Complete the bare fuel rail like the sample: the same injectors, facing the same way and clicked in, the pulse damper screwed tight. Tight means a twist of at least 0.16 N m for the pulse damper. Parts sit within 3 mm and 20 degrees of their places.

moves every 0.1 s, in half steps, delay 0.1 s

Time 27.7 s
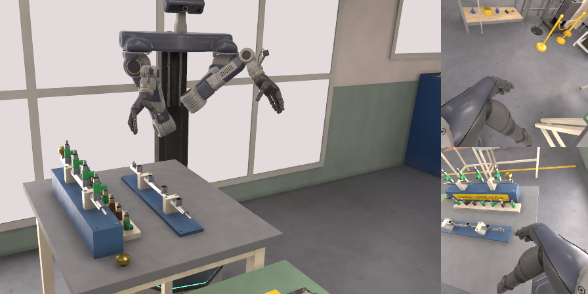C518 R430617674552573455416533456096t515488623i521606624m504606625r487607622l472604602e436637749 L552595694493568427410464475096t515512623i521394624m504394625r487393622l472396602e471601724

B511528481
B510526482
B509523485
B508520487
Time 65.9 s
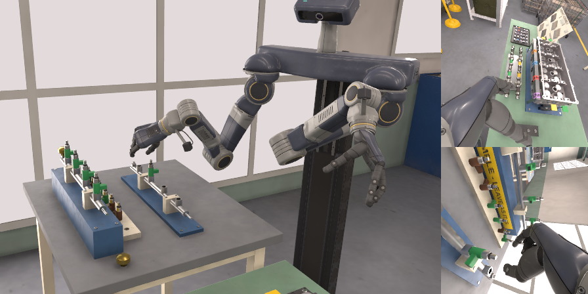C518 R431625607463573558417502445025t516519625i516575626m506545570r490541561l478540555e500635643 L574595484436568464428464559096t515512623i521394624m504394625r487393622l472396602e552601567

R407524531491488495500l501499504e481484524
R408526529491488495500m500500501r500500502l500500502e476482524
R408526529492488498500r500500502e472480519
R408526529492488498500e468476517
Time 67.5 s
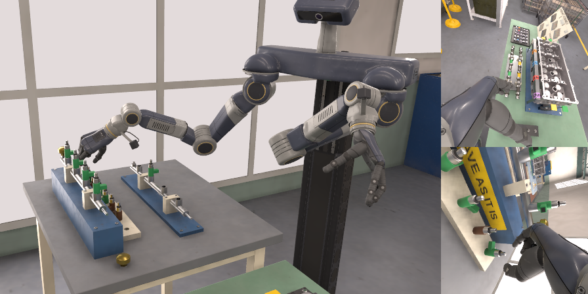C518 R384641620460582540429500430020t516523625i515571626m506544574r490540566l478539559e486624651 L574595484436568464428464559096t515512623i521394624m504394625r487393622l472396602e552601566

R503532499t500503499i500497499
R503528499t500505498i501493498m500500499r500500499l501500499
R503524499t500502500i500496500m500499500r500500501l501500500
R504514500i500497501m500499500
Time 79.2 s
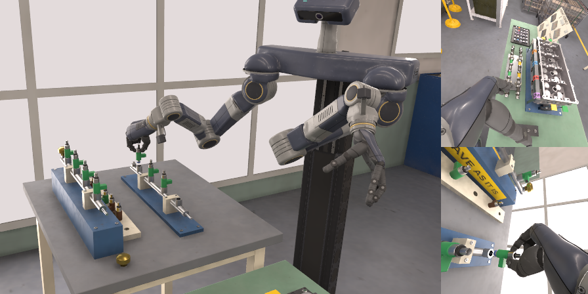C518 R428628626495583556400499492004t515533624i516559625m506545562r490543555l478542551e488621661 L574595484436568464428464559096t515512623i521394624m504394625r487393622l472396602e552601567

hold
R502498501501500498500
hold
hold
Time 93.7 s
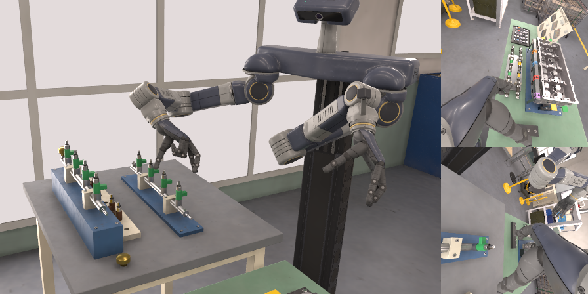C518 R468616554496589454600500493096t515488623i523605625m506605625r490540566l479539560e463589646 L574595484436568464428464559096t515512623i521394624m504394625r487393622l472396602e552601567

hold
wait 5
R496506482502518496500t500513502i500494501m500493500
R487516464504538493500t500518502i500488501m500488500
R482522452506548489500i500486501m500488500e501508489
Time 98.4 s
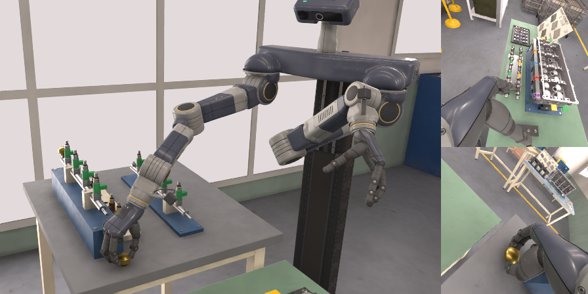C518 R441657496500600500429500430029t515524624i524568625m506568624r490540563l479539557e475588591 L574595484436568464428464559096t515512623i521394624m504394625r487393622l472396602e552601567

R526444511m499492498r500500497l500500498e481472515
R534442522500496500500e475468527
R534448538500478500500r500500497l500500498e465476550
R535454550500458500500e461484570
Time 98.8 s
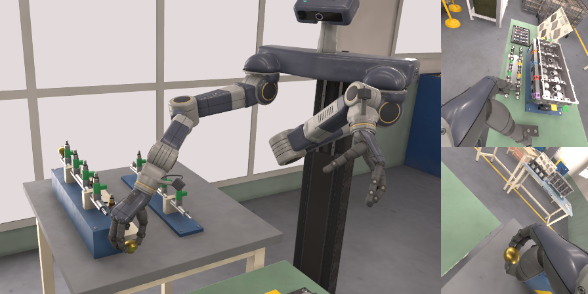C518 R446647498500600499430500429028t516524624i524568625m506568625r490540560l479540554e470583596 L574595484436568464428464559096t515512623i521394624m504394625r487393622l472396602e552600567

R541456564500448500500r500501498l500501498
R549452575500442500500
R551454580501440498500
R550454578501442498500r499501499l500501499e484492579
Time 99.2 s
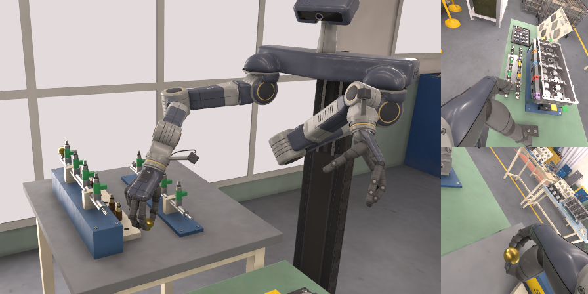C518 R457635514499600499466499406028t516524624i524568625m506568625r491541557l479541552e461580621 L574595484436568464428464559096t515512623i521394624m504394625r487393622l472396602e552600567

R545460566500450500500
R535470550500462500500
R520484526501478498500r500502499
R507494508
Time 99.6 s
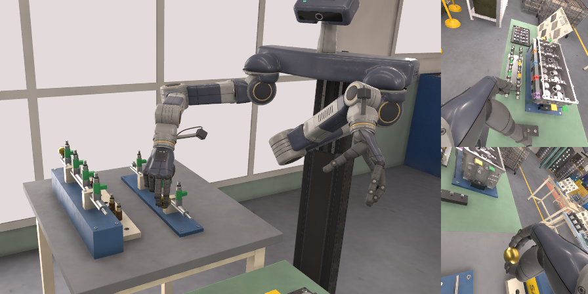C518 R464629526499600499496499400028t516524624i524568625m506568625r490542556l478541551e460579631 L574595484436568464428464559096t515512623i521394624m504394625r487393622l472396602e552601567

hold
hold
B500500499
B500496491
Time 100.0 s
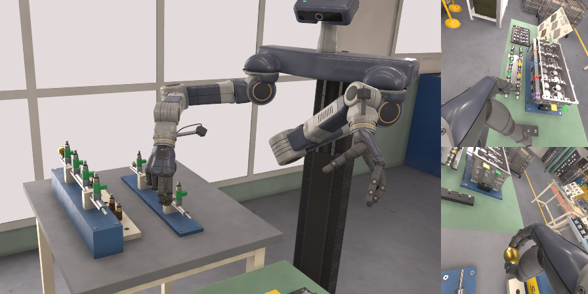C518 R465628527500600499500499400028t516524624i524568625m506568625r490543556l478541551e460580632 L574595484436568464428464559096t515512623i521394624m504394625r487393622l472396602e552601567

B501490477
R498498504 B502483461
B502477448
Rt500515496 B502473439
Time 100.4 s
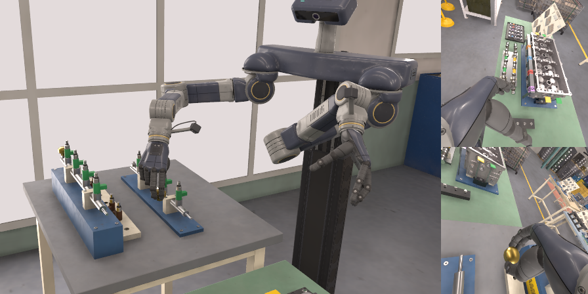C518 R456628537499600500493500400028t516524624i524568625m506568625r490543556l478541551e457579642 L563595486434568469432463564096t515512623i521394624m504394625r487393622l472396602e545601571

B502471434
B502471435
B502474440
B502478448
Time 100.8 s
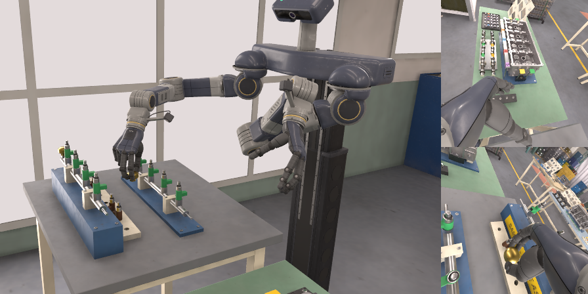C518 R431628573500600499473499404028t515524624i524567625m506568625r490543556l478541551e454579675 L525595502429568482446464576096t515512623i521394624m504394625r487393622l472396602e526601588

B501484461
B501490477
R507498495502500501500
hold
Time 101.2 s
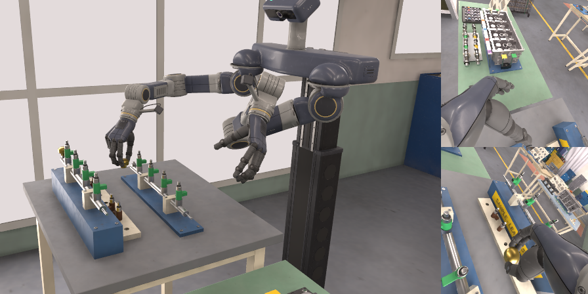C518 R420628598500600499461499408028t515524624i524567625m506568625r490543556l478541551e455579695 L504595516428568491456464582096t515512623i521394624m504394625r487393622l472396602e515600600

R504498497
hold
R500498504
hold
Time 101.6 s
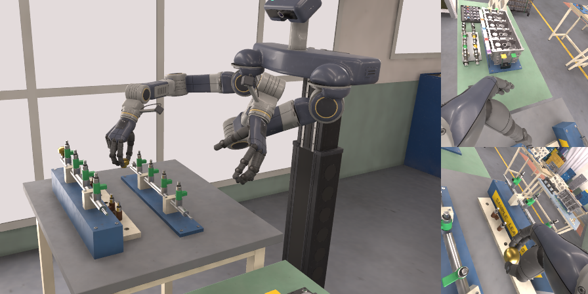C518 R421628596500600500462500408028t515524624i524567625m506568625r490543556l478541551e455579695 L505595514427568491456464582096t515512623i521394624m504394625r487393622l472396602e516601600

hold
hold
hold
R494502524500492500500
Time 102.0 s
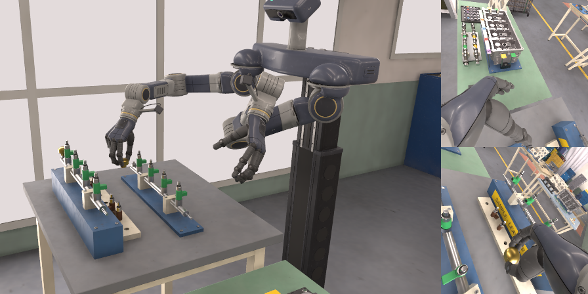C518 R420628597500600500461500408028t515524624i524567625m506568625r490543556l478541551e455579695 L505595515427568491456464582096t515512623i521394624m504394625r487393622l472396602e516601600

R484506553500482500500
R476508573500474500500
R471510582500470500500e521522533
R470510584500468500500e517516527
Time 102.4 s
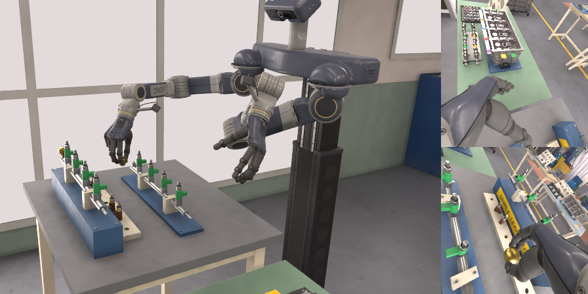C518 R417629606500600500473500404028t515524624i524567625m506568625r490543556l478541551e458583700 L505595515427568491456464582096t515512623i521394624m504394625r487393622l472396602e516601600

R473510583500468500500e513516518
R485510580500466500500e512516515
R502510575502464501500e512510515
R522510561502464501500e512508515
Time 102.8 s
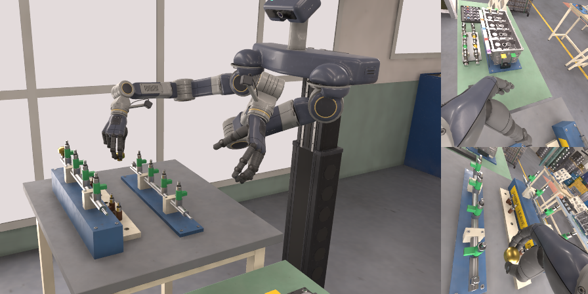C518 R411632625500600499498499400028t515524624i524567625m506568625r490543556l478541551e462587706 L505595515427568491456464582096t515512623i521394624m504394625r487393622l472396602e516601600

R540508545502466501500e515508519
R547508531502470501500e514508516
R543506522500476500500e513508514
R527502514501488498500
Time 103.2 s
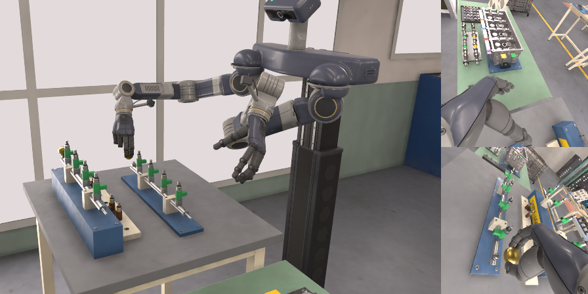C518 R418635636499600500524500403028t515524624i524567625m506568625r490543556l478541551e466589711 L505595515427568491456464582096t515512623i521394624m504394625r487393622l472396602e516601600

R510498503501496498500
R503498499
Rt502515497i498492498m501492497
hold
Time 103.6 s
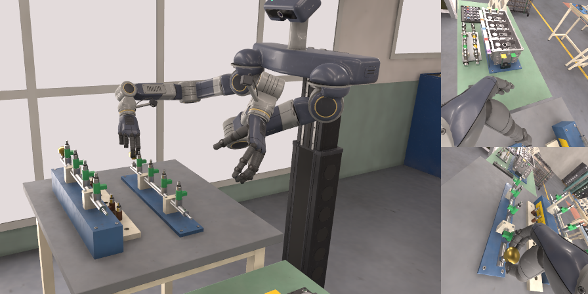C518 R421635638500600500529500404028t515524624i524567625m506568625r490543556l478541551e467590712 L505595515427568491456464582096t515512623i521394624m504394625r487393622l472396602e516601600

R503506499
R501514498
R501516498
R503512499
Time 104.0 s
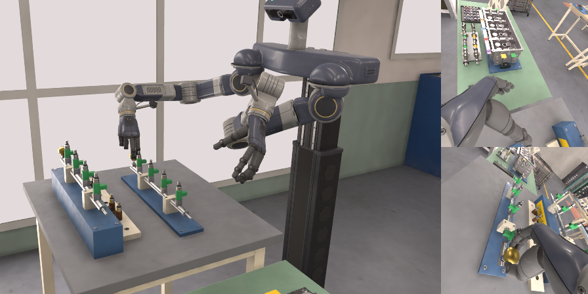C518 R421637638500600500529500404029t516524624i523567625m507568625r490543556l478541551e467591712 L505595515427568491456464582096t515512623i521394624m504394625r487393622l472396602e516601600

R503506499
hold
hold
hold
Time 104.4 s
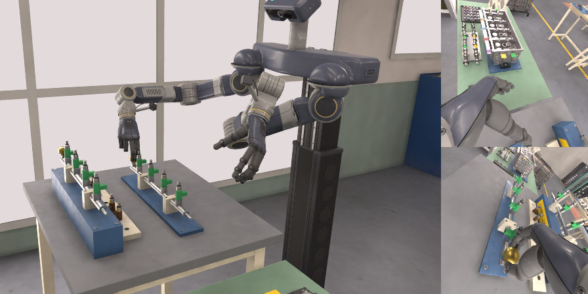C518 R421639638500600500529500404029t516524624i523567625m507568625r490543556l478541551e468592712 L505595515427568491456464582096t515512623i521394624m504394625r487393622l472396602e516601600

R503500499502520501500
R503500499502542501500e524504528
R502502501500568500500t500516496
R502502501500588500500e543500547
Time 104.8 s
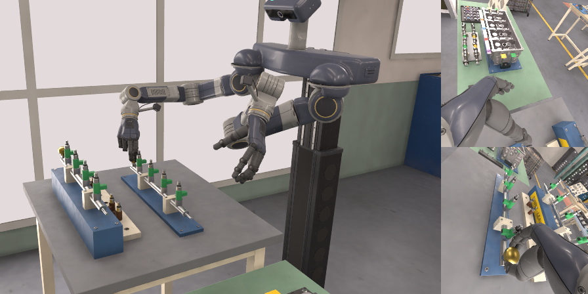C518 R421639638500600501499501400029t516524624i523567625m507567625r490543556l478541551e473593717 L505595515427568491456464582096t515512623i521394624m504394625r487393622l472396602e516601600

R504500500500590500500
R503500499499584502500e529500526
R502502501499582502500
R503500499500582500500
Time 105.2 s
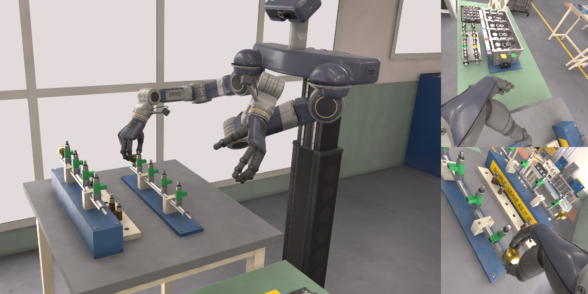C518 R421639638500600500444500417029t514524624i523567625m507568625r490543556l478541551e478592723 L505595515427568491456464582096t515512623i521394624m504394625r487393622l472396602e516601600

R503500499500584500500
R504502500502588501500
R504500500502594501500
R503500499502596501500
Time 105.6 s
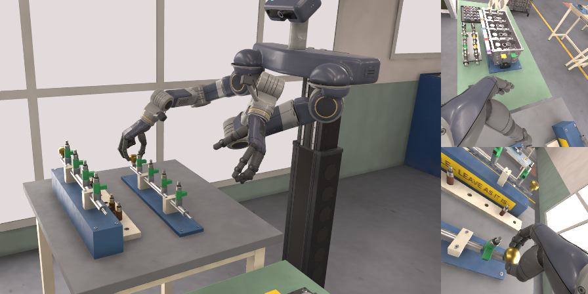C518 R421639638500600500405500468029t514524624i523567625m507568625r490543556l478541551e477595720 L505595515427568491456464582096t515512623i521394624m504394625r487393622l472396602e516601600

R503500499502598501500t503516496
R504500500500600500500e449520411
R504500500500598500500
R504500500503590499500e461510410
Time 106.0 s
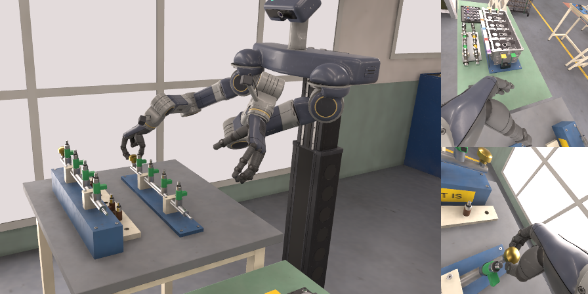C518 R421639638500600499409500542029t514524624i523567625m507568625r490543556l478541551e467601704 L505595515427568491456464582096t515512623i521394624m504394625r487393622l472396602e516601600

R505502498503584499500e447450432
R505502498503586499500e435388444
R504500500501594498500e444376439
R504500500501598498500e463402436
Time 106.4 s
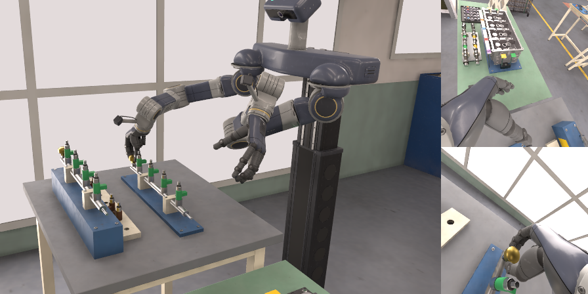C518 R421639638499600500455499589029t515524624i523568625m507568625r490543556l478541551e456591689 L505595515427568491456464582096t515512623i521394624m504394625r487393622l472396602e516601600

R503500499500598500500e478428439
R503500499500598500500e487452446
R503498499498596499500e494468459
R504496497498566499500e497464471
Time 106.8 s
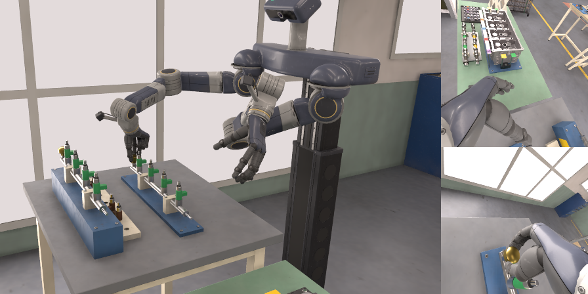C518 R421639638500600501529499596029t515524624i523568625m507568625r490543556l478541551e450574677 L505595515427568491456464582096t515512623i521394624m504394625r487393622l472396602e516601600

R504490497500528500500e498456478 Le499502502
Rt503515496m499491497e500468487
R503490499
hold
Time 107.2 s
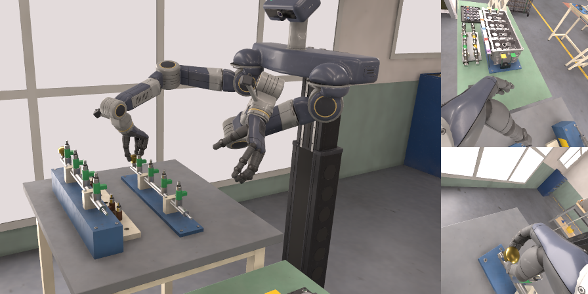C518 R421639638500600501549499587029t515524624i523568625m507569625r490543556l478541551e450566672 L505595515427568491456464582096t515512623i521394624m504394625r487393622l472396602e516600600

hold
R504494500t502513497i499492498m499492497e502490496
R504498500499496502500t501506499i500497499m500496499e500490496
R503498499500484500500t499500500i500501500m500501500e501480489
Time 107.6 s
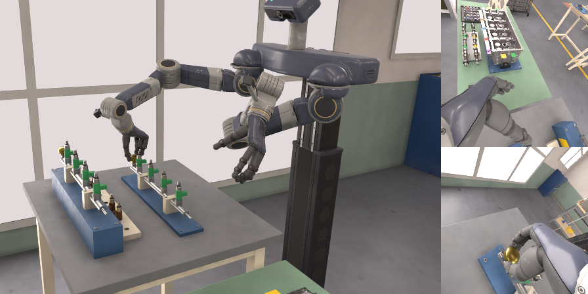C518 R421639638500600500548500587029t516524624i523568625m506568625r490543556l478541551e450565672 L505595515428568491456464582096t515512623i521394624m504394625r487393622l472396602e516601600

R503498499500468500500t500498500i500502500m501502500e502468488
R502498501500438500500t499497500i500503500m500503500e505458496
R502498501500410500500t499496500i500504500m500504500
R504498502500400500500t499496500i500505500m500505500r500499502l500499502
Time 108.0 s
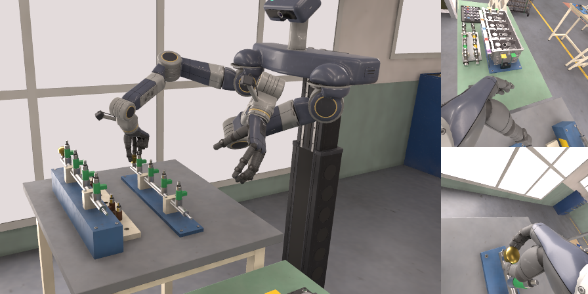C518 R420639638500600500514500599034t516522624i523571625m507571625r490543556l478541551e450558671 L505595515427568491456464582096t515512623i521394624m504394625r487393622l472396602e516600600

R504498502500398500500r500498506l500499503
R502498501500398500500r500499504l501497504
R504500500500398500500r500497504l501499505e515486566
R504500500500398500500r500498504l500500503e518522595
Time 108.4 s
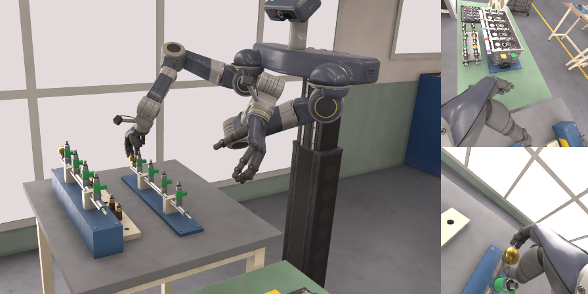C518 R420639638500600500439500579042t515518624i523575625m507576625r490541560l479539555e453550681 L505595515427568491456464582096t515512623i521394624m504394625r487393622l472396602e516600600

R503498499500398500500l500500503e527544613
R502498501500398500500
R502498501498398499500r500500502
R503498499498404499500l500500501e552500583
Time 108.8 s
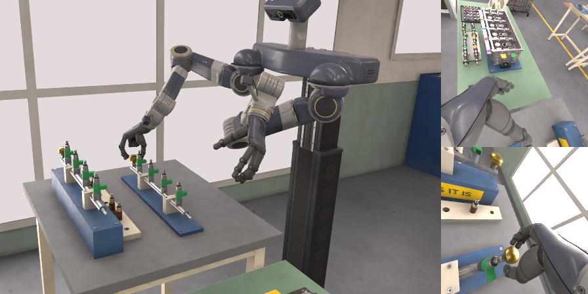C518 R421639638501600501401501511042t515518624i523576625m507576625r490539564l478539558e459555703 L505595515427568491456464582096t515512623i521394624m504394625r487393622l472396602e516600600

R503498499497410501500r500501501
R502500501497424501500r500501501
R499498502498442499500e522486523
R500498500498452499500e513498514
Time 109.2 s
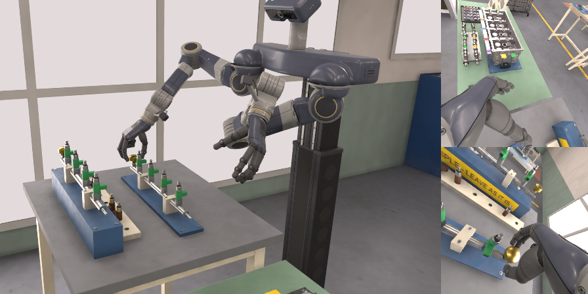C518 R421639638500600501414501449042t515518624i523576625m507576625r490540566l478539559e469552716 L505595515427568491456464582096t515512623i521394624m504394625r487393622l472396602e516600600

R500498500500456500500
R499498502500456500500e504514509
R500498500499452502500e510560528
R503498499499450502500e511598531
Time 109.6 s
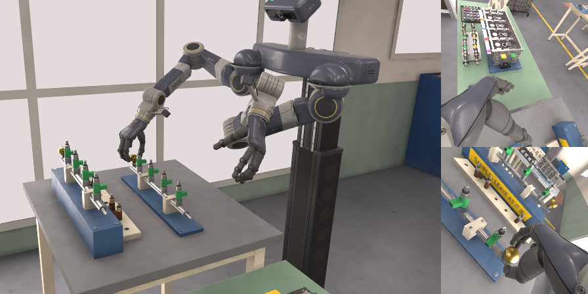C518 R420639638500600501437501423042t515518624i523576625m507576625r490540566l478539559e471552719 L505595515427568491456464582096t515512623i521394624m504394625r487393622l472396602e516600600

R503498499500450500500e510606519
R503498499500446500500e502604501
R503498499500430500500e490602479
R503498499500416500500
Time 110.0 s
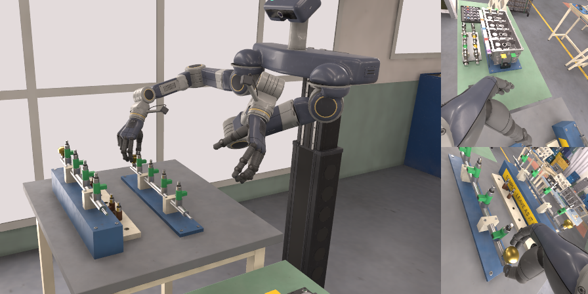C518 R421639638500600500473500404042t515518624i523576625m507576625r490540566l478539559e474574724 L505595515427568491456464582096t515512623i521394624m504394625r487393622l472396602e516601600

R505500498500440500500
R504498497500476500500
hold
R504498502
